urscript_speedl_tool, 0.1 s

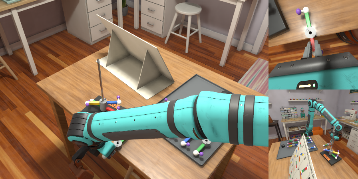R -90 757 514, 27 92 29, 74 0 -68, 11. Camera 1524, 0 66 75, 100 0 0

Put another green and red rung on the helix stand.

speedl(in_tool([0.024, 0.000, -0.055, 0.00, 0.00, 0.00]), a=5)
rq_move(254)
